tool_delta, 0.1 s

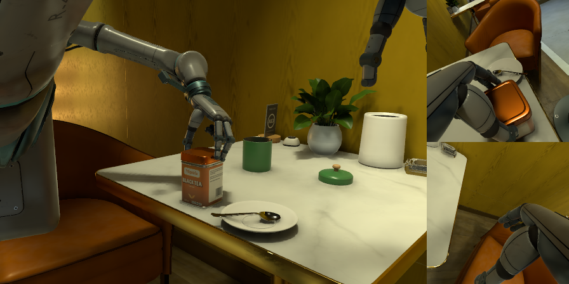R 233 10 444, 0 100 0, 95 0 30, 93, tips 15 -10 122, 21 103 119, 4 105 123, -13 105 119, -28 102 98. L -16 193 799, -16 96 -24, -80 2 60, 75, tips 15 0 123, 25 -90 122, 6 -91 123, -8 -29 64, -17 -31 56. Camera 1058, 0 21 98, 100 -2 0

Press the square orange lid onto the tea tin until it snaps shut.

R500501500500500500500t500500500 L498501509500500500485t500463495i498524500m500517498r500500499l501501502
